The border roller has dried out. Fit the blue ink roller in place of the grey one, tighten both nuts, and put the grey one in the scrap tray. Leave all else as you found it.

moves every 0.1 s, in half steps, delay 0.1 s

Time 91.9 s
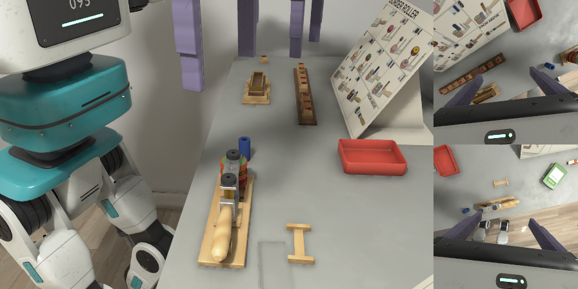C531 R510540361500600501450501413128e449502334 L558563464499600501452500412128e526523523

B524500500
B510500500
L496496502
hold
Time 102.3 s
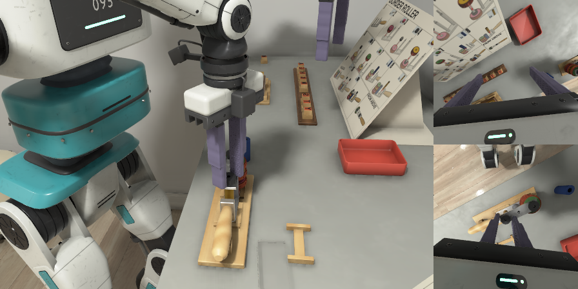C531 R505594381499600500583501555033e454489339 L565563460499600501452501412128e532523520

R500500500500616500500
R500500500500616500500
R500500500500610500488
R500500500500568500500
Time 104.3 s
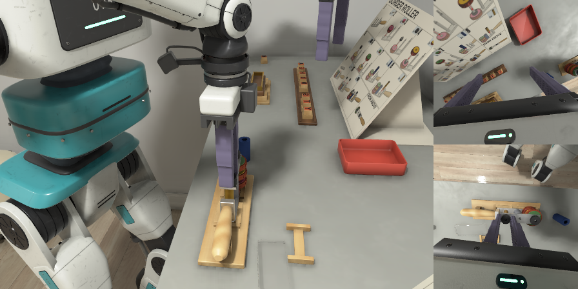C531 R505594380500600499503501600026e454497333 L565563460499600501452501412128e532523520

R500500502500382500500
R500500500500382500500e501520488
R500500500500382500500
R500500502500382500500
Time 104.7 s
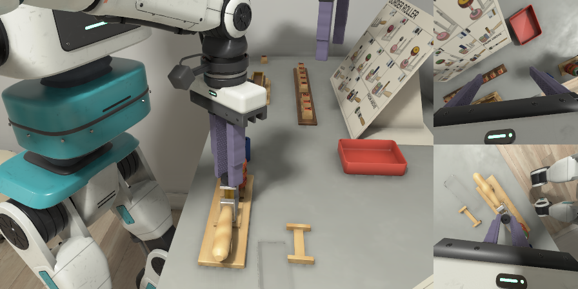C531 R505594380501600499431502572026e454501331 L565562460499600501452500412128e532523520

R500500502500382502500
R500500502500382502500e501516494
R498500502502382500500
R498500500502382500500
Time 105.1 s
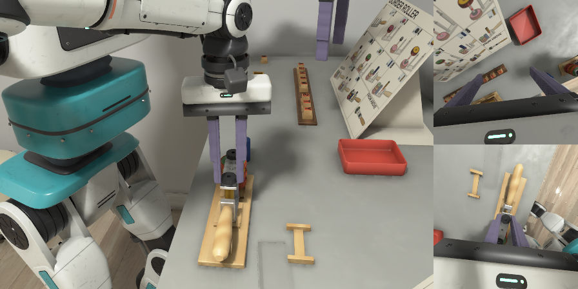C531 R506594380501600500402501480026e455507328 L565563460499600501452501412128e532523520

R500500500500382500500
R500500500500382500500e502512498
R500500500500382500500
R500500500500382500500
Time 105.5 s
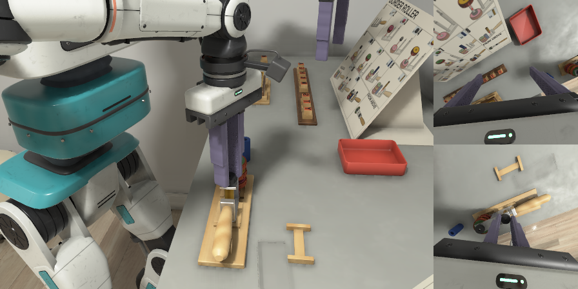C531 R506594380501600501445501417026e454510327 L565563460499600501452500412128e532523520

R500500500500390500500
R500500500500432500500
hold
hold
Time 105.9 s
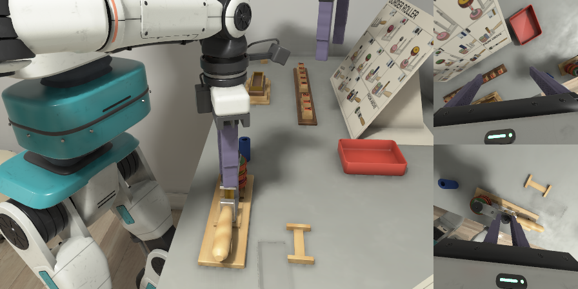C531 R506594381500600501515501401026e455513326 L565563460499600501452500412128e532523520

R500500500500500500500
hold
R500500500500500500514
R500500500500500500508
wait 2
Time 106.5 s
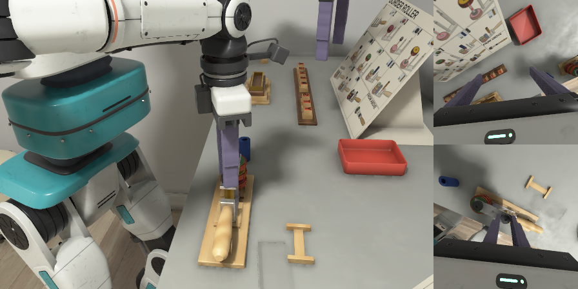C531 R506594381500600501516501401040e455513326 L565563460499600501452501412128e532523520

hold
hold
R500500500500508500500
R500500500500550500500e500488504
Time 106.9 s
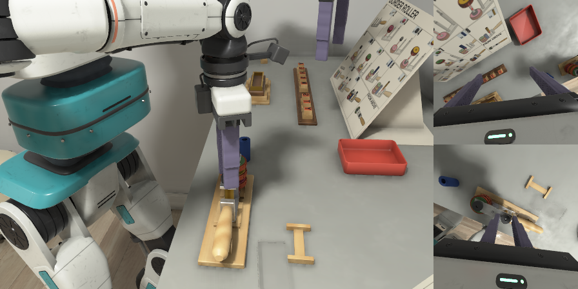C531 R506594381500600501516501401034e455513326 L565563460499600501452501412128e532523520

R500500500500594500500
R500500500500614500500
R500500500500618500500e501482508
R500500500500618500500
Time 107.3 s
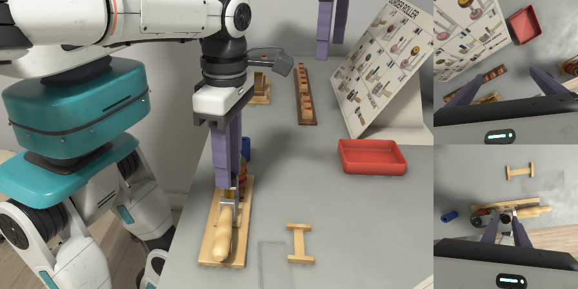C531 R506594380501600501439501421034e455510327 L565563460499600501452501412128e532523520

R500500500500618500500
R500500500500618500500
R500500502500616500500e499478508
R500500502500616500500
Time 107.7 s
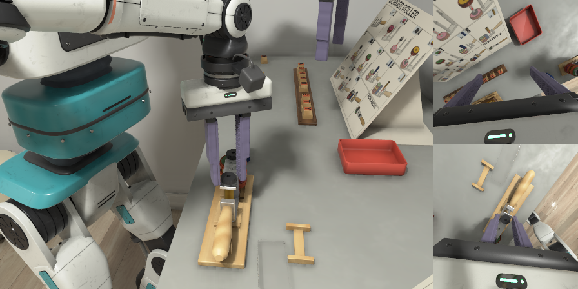C531 R506594380501600500401501487034e455507328 L565563460499600501452501412128e532523520

R500498500500618500500
R500500500500618500500e497478508
R500500498500618500500
R502500500500618498500
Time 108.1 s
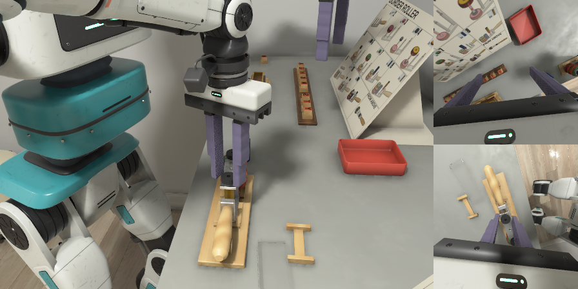C531 R505594380500600499436501577034e454501331 L565563460499600501452501412128e532523520

R500500500500618498500
R500500498500618500500e498472514
R500500500500618500500
R500500502500616500500
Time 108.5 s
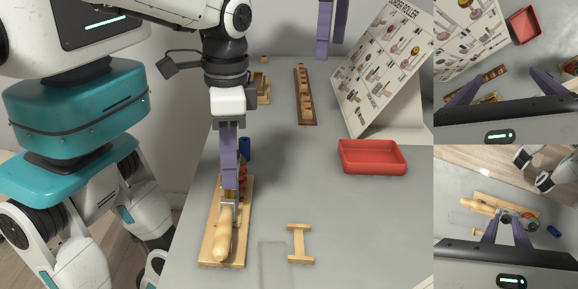C531 R505594380500600499520501598034e454496334 L565562460499600501452501412128e532523520

R500500500500616500500
R500498500500618500500e499468524
R500498502500618500500
R500500502500618500500
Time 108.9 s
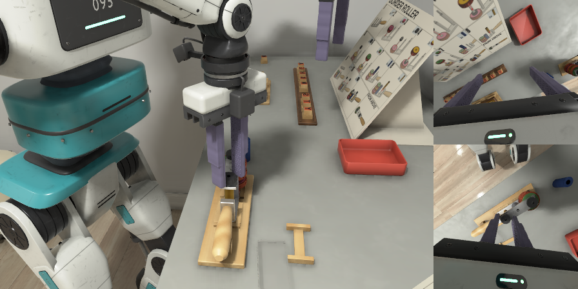C531 R506593381499600499583501555034e454491337 L565562460499600501452501412128e532523520

R500500500500618500500
R500500498500616500500
R498500500500608500488
R500500500500568500500
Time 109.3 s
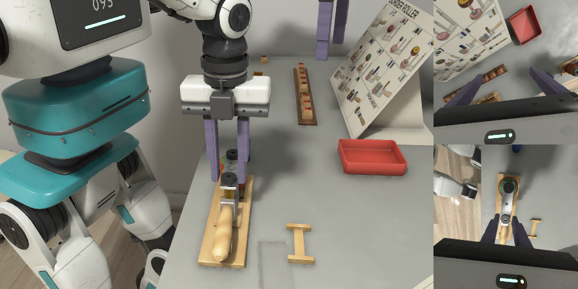C531 R506594381499600501592501462034e453483346 L565563460499600501452501412128e532523520

R500500500500524500500
hold
hold
hold
R500500500500490502500
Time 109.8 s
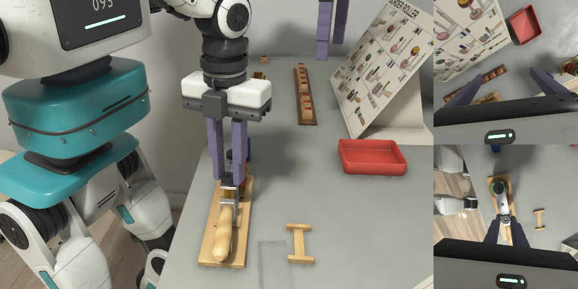C531 R506593381499600501588501452026e453482347 L565563460499600501452501412128e532523520

R500500500500450502500
R500500500500406500500e501522474
R500500500500386500500
R500500500500384500500
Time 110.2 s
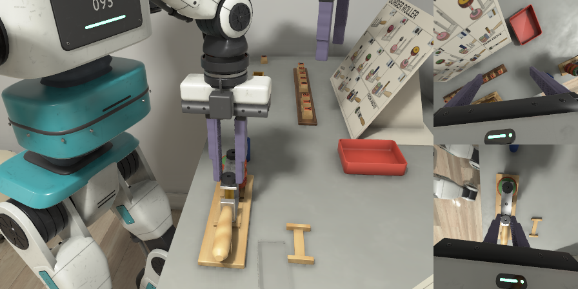C531 R506593381499600500600501498026e454486342 L565562460499600501452500412128e532523520

R500500500500384500500
R500500500500382500500
R500500500502382500500
R500500500502382500500e500526480
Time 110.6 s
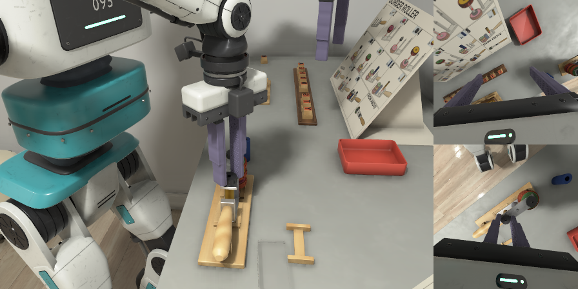C531 R505593381499600499564501577026e454494335 L565563460499600501452500412128e532523520

R500500500500382500500
R500500500500382500500
R500500500500382500500
R500500502500382500500
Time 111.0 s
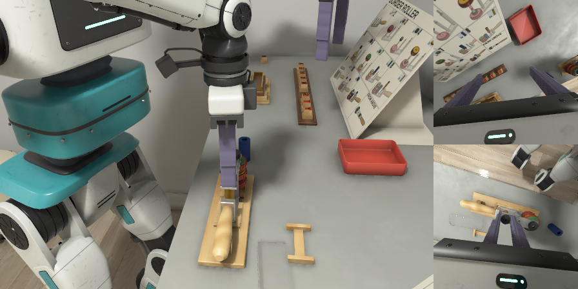C531 R505593380500600499491501600026e454498333 L565563460499600501452500412128e532523520

R500500502500382500500e501520490
R500500502500382500500
R500500502500382500500
R500498502502382500500
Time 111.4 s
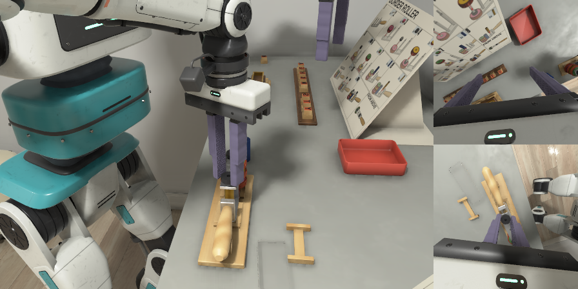C531 R506593380501600499411501545026e454505329 L565563460499600501452501412128e532523520

R500498502502382500500e499514492
R498500502500384500500
R498500502500384500500
R500498502500382502500
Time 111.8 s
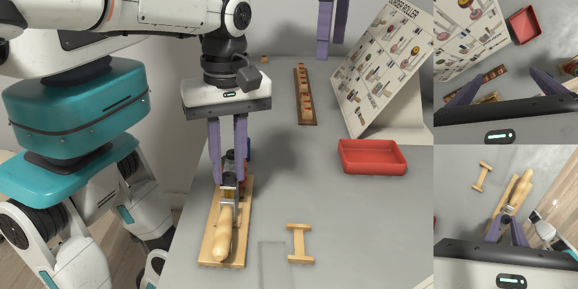C531 R506593380502600500409502459026e454508328 L565562460499600501452500412128e532523520

R500498502500382502500e501514496
R500498502500382500500
R498498500500382500500
R500500500500390500515
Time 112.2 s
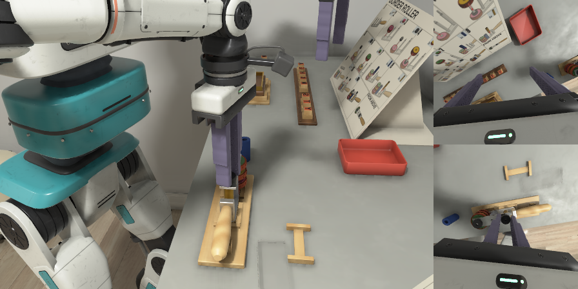C531 R506593380500600501475501403026e455512327 L565563460499600501452501412128e532523520

R500500500500432500508e500502500
R500498500500476500500
hold
hold
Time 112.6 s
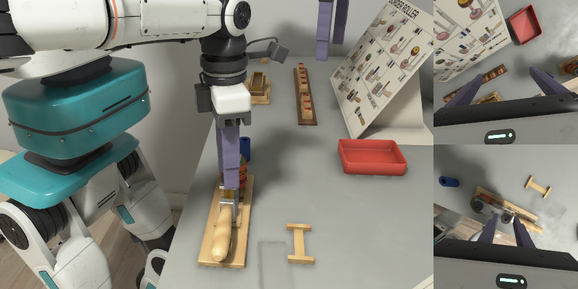C531 R506593381500600501517501401041e455512327 L565563460499600501452501412128e532523520

hold
R500502500500508500500
R500502500500550500500
R500500500500594500500
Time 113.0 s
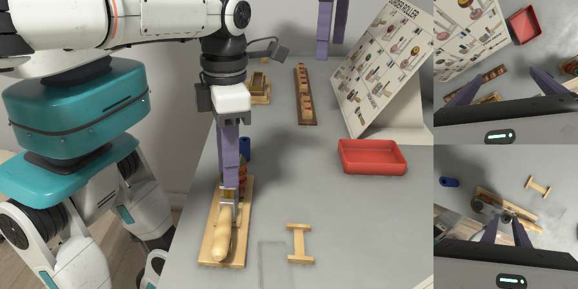C531 R506593381500600501509501400034e455512327 L565563460499600501452500412128e532523520

R500500500500614500500
R500502500500618500500e501480508
R500500500500618500500
R500498500500618500500
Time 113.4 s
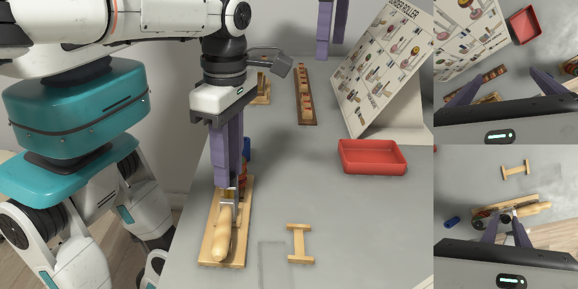C531 R506593380501600500431501428034e455509328 L565562460499600501452501412128e532523520

R500500500500618500500
R498500500500618500500e497482504
R498500500502618500500
R500500500500618500500
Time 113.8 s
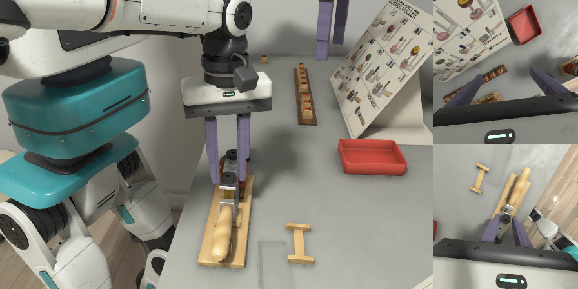C531 R506593380501600500400501509034e454505329 L565563460499600501452501412128e532523520

R500500500500618500500e499476510
R500498502500616498500
R500498502500616500500
R500500500500618500500
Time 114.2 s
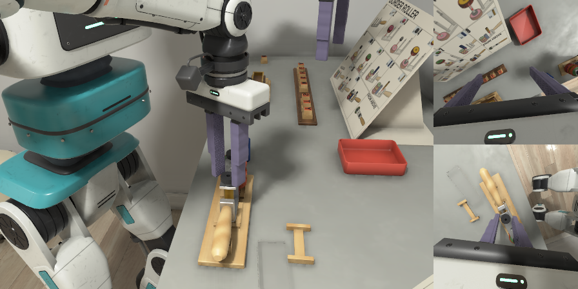C531 R505593380501600499445501583034e454501331 L565562460499600501452500412128e532523520

R500500500500618500500e498472514
R500500500500618500500
R500500500500618500500
R502500500500618500500
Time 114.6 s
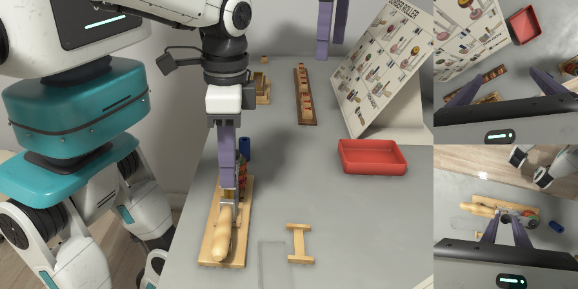C531 R505593381499600499531501595034e454495334 L565562460499600501452501412128e532523520

R502500498500616500500e497468525
R500500498500616500500
R500498500500618500500
R500500500500618500500
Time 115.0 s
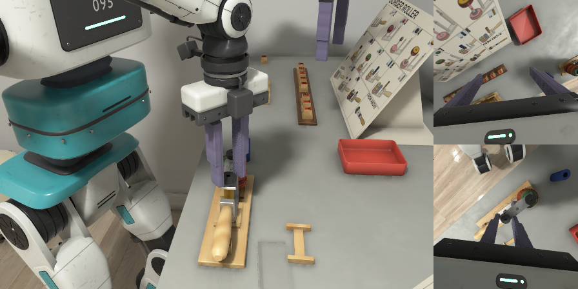C531 R506593381499600500589501546034e453490338 L565563460499600501452501412128e532523520

R500502500500618500500
R498500500500608500500
R500498500500568502500
hold
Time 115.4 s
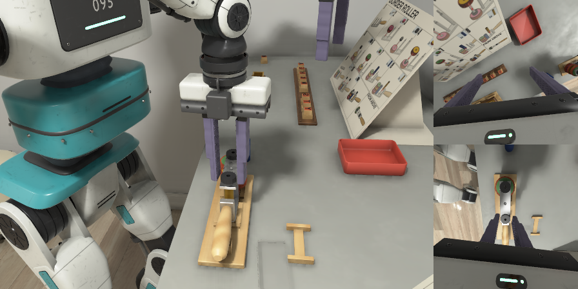C531 R506593381499600501592501462034e453483345 L565563460499600501452501412128e532523520

hold
hold
hold
hold
R500500500500500500488
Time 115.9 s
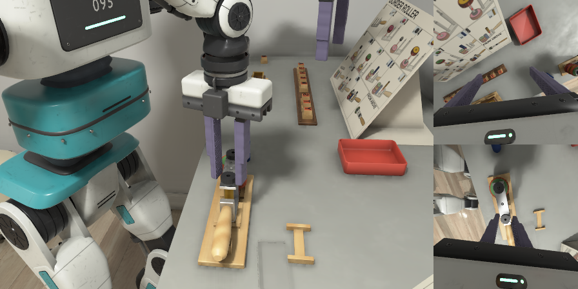C531 R506593381499600501588502452034e453483346 L565563460499600501452501412128e532523520

hold
hold
hold
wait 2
R500500500500474500500
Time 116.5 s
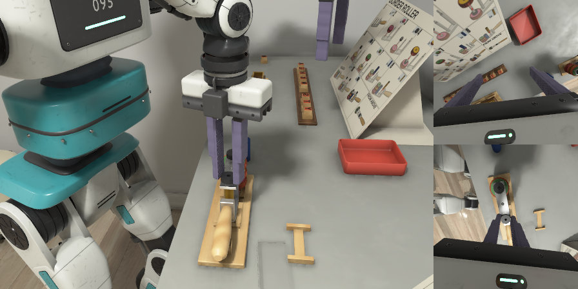C531 R506593381499600501588502452026e453483346 L565563460499600501452500412128e532523520

R500500500500426500500
R500500500500394498500
R500502500500384498500
R500502500500382500500
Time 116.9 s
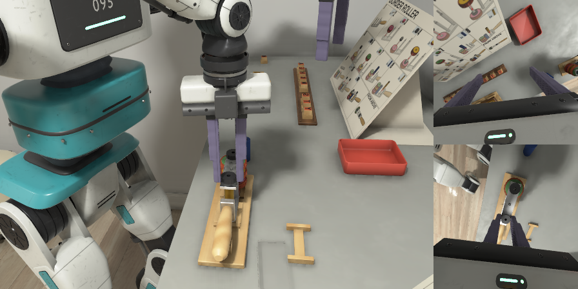C531 R506593381499600500600501509026e453486342 L565563460499600501452500412128e532523520

R500502500500382500500e503528475
R498502500500382500500
R498502500500382500500
R500502500500382502500
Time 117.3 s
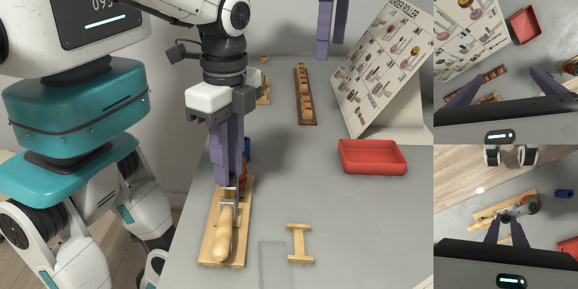C531 R505593381500600499545501589026e454495334 L565563460499600501452500412128e532523520

R500502500500384502500
R498502500500384500500e501522488
R500502500500382500500
R500500500500382500500
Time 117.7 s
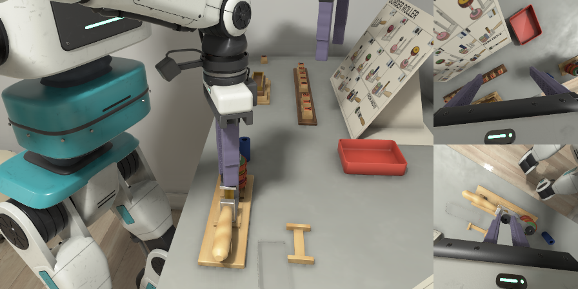C531 R505593380501600499469501595026e454499332 L565563460499600501452501412128e532523520

R500500500500382500500
R500500500500382500500e501518492
R500500500500382500500
R500502500500382500500
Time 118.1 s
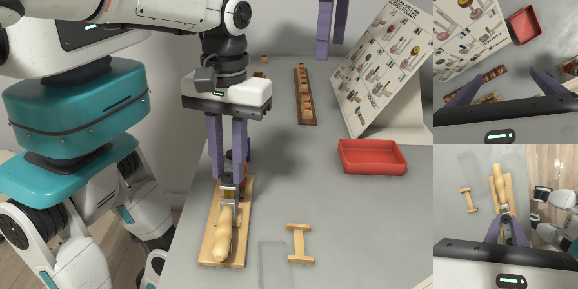C531 R506593380501600500403502525026e454505329 L565563460499600501452500412128e532523520

R500500500500382500500
R498502500500382500500e501514496
R498502500500382502500
R500502502500382502500
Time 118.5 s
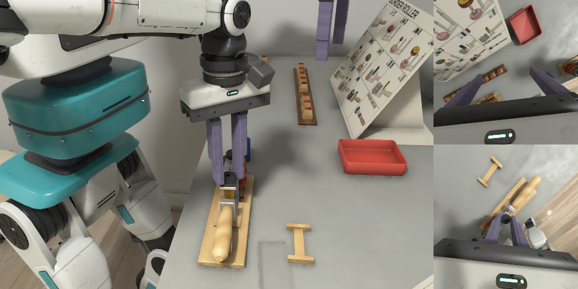C531 R506593380501600501420501440026e454509327 L565562460499600501452500412128e532523520

R500502502500382500500
R500502502500382500500e502512498
R500502502500382500500
R500502502500410500515
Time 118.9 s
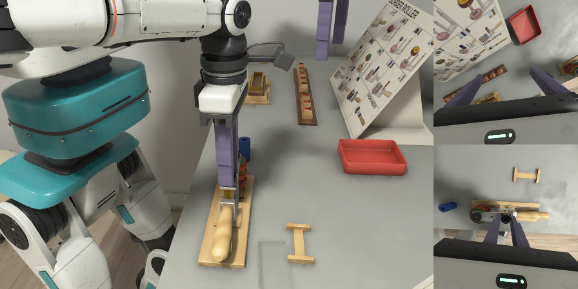C531 R506593380500600501497501400026e455512327 L565563460499600501452500412128e532523520

R500502502500456500507
hold
hold
R500500500500526500500
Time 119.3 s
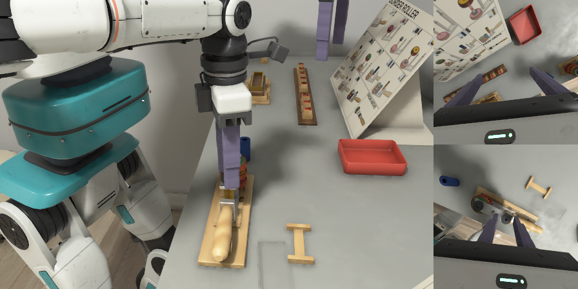C531 R506593381500600501517501401037e455513326 L565563460499600501452500412128e532523520

R500500498500572500500
R500498500500602500500e499482504
R500498500500610500500
R500500500500612500500
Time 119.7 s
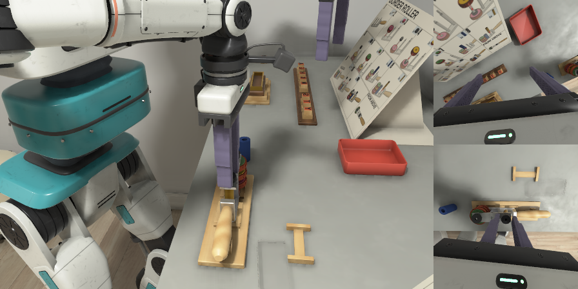C531 R506593380500600501452501412033e455511327 L565563460499600501452500412128e532523520

R500500500500612500500
R500500500500612500500e499480506
R500500500500612500500
R500498500500610500500
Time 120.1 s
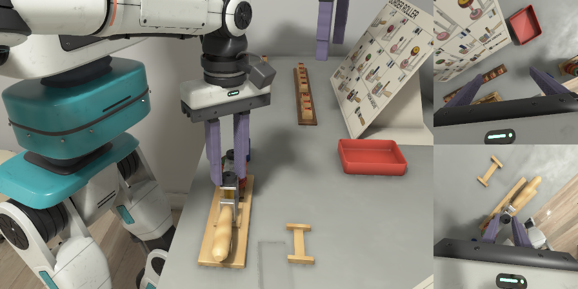C531 R506593380501600500405501468033e455508328 L565562460499600501452501412128e532523520

R500500500500610500500
R500500500500612500500e497478506
R500500500500612500500
R502498500500612498500
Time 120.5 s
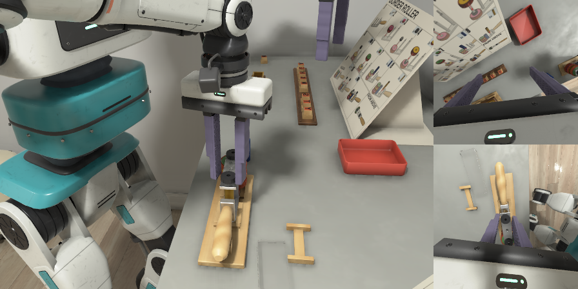C531 R505593380501600499419501559033e454503330 L565562460499600501452501412128e532523520

R500500500500612498500
R500500500500610500500e497474512
R500500500500610500500
R500500500500612500500
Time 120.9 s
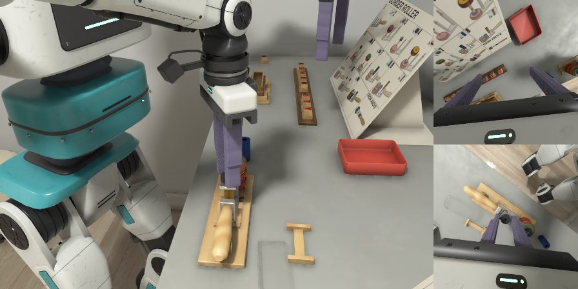C531 R505593380500600499491501600033e454498332 L565563460499600501452501412128e532523520

R500500500500612500500
R500498500500610500500
R500500500500610500500e498470520
R500500500500612500500
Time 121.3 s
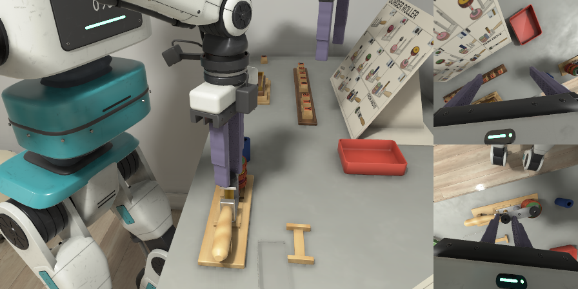C531 R505593381499600499560501580033e454495335 L565563460499600501452501412128e532523520

R500500500500612500500
R500500500500586500489
R500500500500540500500
R500500500500510500500
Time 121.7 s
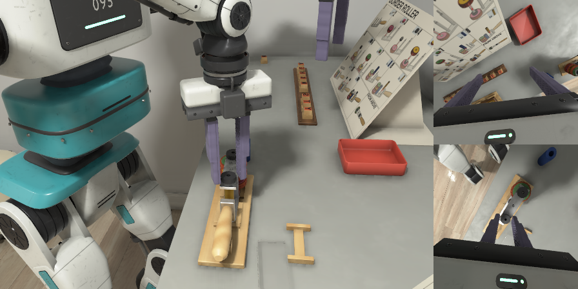C531 R506593381499600500598501521033e453488339 L565563460499600501452501412128e532523520

hold
hold
hold
R500500500500474500500
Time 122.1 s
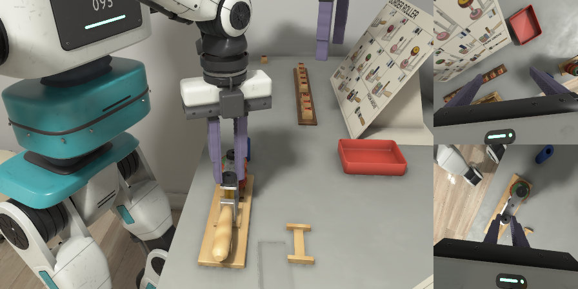C531 R506593381499600500598501520026e453488339 L565563460499600501452500412128e532523520

R500500500500428500500
R500500500500396500500
R500500500500388500500
R498500500500388500500e502524484
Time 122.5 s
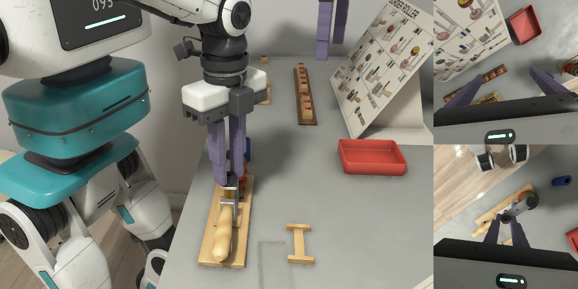C531 R505593381499600499563501577026e454494335 L565563460499600501452500412128e532523520

R498500500500388500500
R500500500500386500500
R500500500500386500500
R500500500500388500500
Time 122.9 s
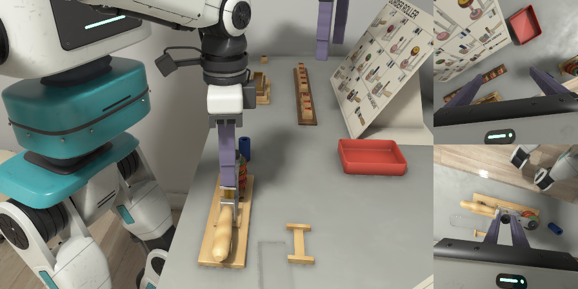C531 R505593380500600499482501598026e454500331 L565563460499600501452500412128e532523520

R500500500500388500500e503518494
R500500502500386500500
R500500502500386500500
R500500502500386500500
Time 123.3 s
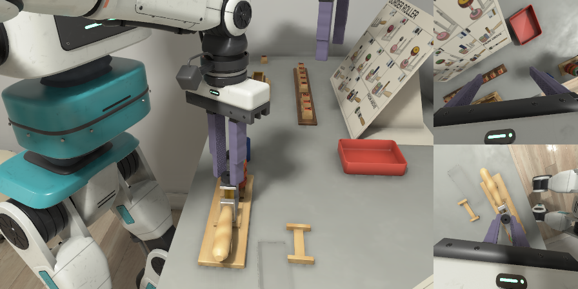C531 R505593380501600499420501560026e454503330 L565563460499600501452500412128e532523520

R500500502500386500500e501516494
R500500502500388500500
R500500502500388500500
R500500502500386500500
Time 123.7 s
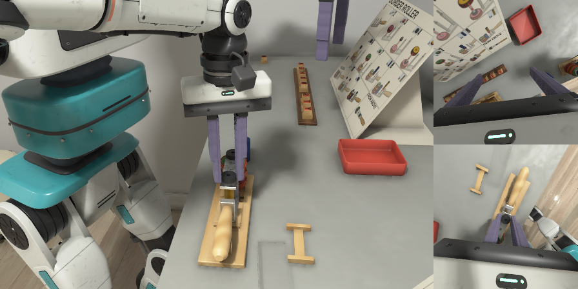C531 R506593380501600500402501478026e454507328 L565563460499600501452500412128e532523520

R500498500500386502500e500510496
R500498500500388502500
R500498500500388500500
R498498500500386500500
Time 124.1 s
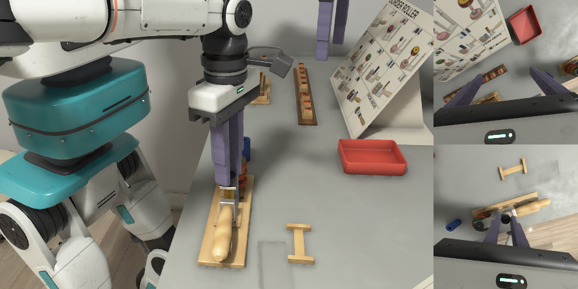C531 R506592380501600501462501407026e455511327 L565563460499600501452500412128e532523520

R498500500500386500500e500510496
R500500500500412500500
R500500500500458500500
hold
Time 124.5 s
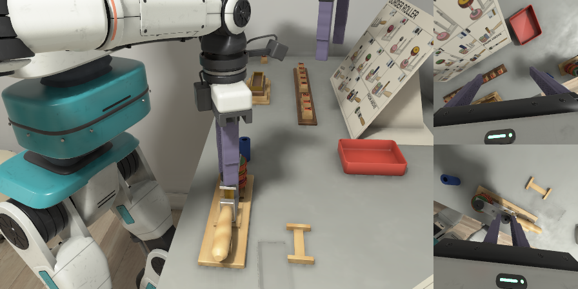C531 R506592381500600501523501403026e454513326 L565563460499600501452500412128e532523520

hold
R500498500
R498494500
hold
R500498500
